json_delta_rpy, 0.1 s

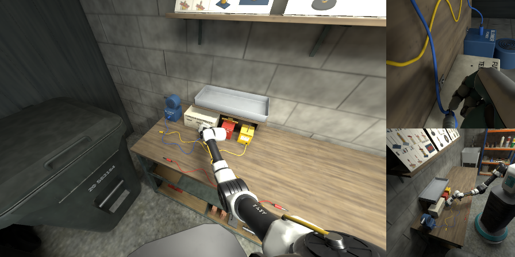R 701 -297 43, 59 -48 -65, 63 78 -1, 2, tips 18 34 107, 18 58 108, 7 43 71, -10 40 63, -21 39 57. Base. Camera 97 -26 676, 70 -20 -68, -27 -96 1

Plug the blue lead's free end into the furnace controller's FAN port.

{"arm": {"grip": 0.00, "thumb": {"thumb_x": 0.2, "thumb_y": -1.7, "thumb_z": 1.1}, "index": {"index_x": 0.1, "index_y": 1.9, "index_z": 1.7}}}
